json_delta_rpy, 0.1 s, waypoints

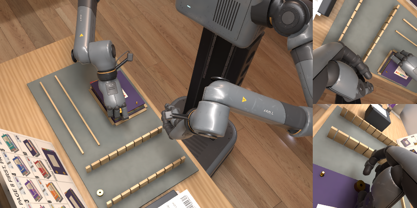R 433 -109 55, 2 2 -100, 54 84 2, 18, tips 17 22 108, 26 70 108, 6 44 75, -13 40 67. L 432 85 257, -50 -79 -36, -34 -20 92, 5, tips 17 -36 124, 24 -58 124, 6 -58 124, -14 -58 121. Camera 903 356 1091, -47 -31 -83, -63 77 6

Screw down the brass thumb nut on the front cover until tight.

{"right": {"position": {"x": -1.6, "y": -0.5, "z": 13.4}, "rotation": {"roll": -0.3, "pitch": 0.6, "yaw": 23.8}, "thumb": {"thumb_x": 0.0, "thumb_y": 0.2, "thumb_z": 0.0}, "index": {"index_x": -0.1, "index_y": 0.1, "index_z": 0.0}, "middle": {"middle_x": 0.0, "middle_y": -0.2, "middle_z": -0.2}, "ring": {"ring_x": -0.1, "ring_y": 0.0, "ring_z": 0.1}}, "left": {"position": {"x": -0.4, "y": 0.3, "z": -0.2}, "rotation": {"roll": 0.2, "pitch": -0.2, "yaw": 0.1}, "thumb": {"thumb_x": 0.6, "thumb_y": -0.6, "thumb_z": -0.3}, "index": {"index_x": -0.2, "index_y": 0.6, "index_z": 0.2}, "middle": {"middle_x": 0.0, "middle_y": -0.2, "middle_z": 0.1}, "ring": {"ring_x": -0.4, "ring_y": 0.1, "ring_z": 0.0}}}
